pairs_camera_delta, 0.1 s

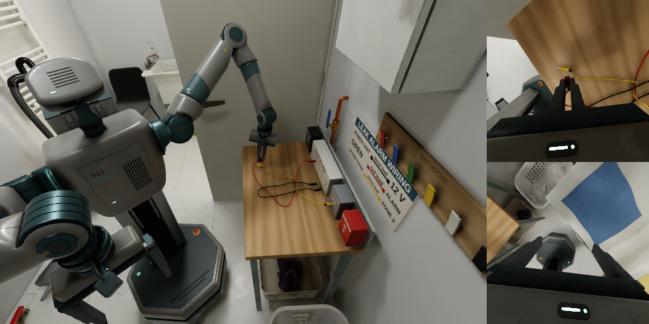R -226 275 472, 8 75 66, -76 48 -45, 128. L 89 -15 1168, -5 72 69, 94 26 -20, 12. Base. Camera 848, -8 -75 -66

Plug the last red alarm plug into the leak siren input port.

R: position x=+0 y=+0 z=+0 rotation rx=+0.0 ry=+0.1 rz=-0.1 | L: position x=-45 y=+25 z=-18 rotation rx=-1.7 ry=-7.6 rz=-0.2 grip=-12 | base forward=+0 left=+0 turn_left=+0.0
